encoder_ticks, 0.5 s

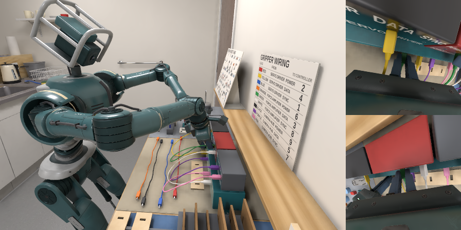R joints 100 32 -100 89 -89 58 -117, 573 -67 112, 34 33 -88, -1 -94 -35, 11. L joints 104 25 -115 95 -98 46 -100, 551 35 50, 39 -27 -88, 0 -95 30, 11. Torso joints 358. Base. Camera 491 -765 506, -9 93 -36, 100 9 -1
3184,2407,912,3064,1040,2708,717,11,3226,2327,738,3127,928,2577,905,11,358,0,0,2048

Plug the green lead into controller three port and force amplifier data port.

3182,2407,911,3062,1038,2705,717,26,3224,2328,737,3124,926,2575,903,26,357,0,0,2048
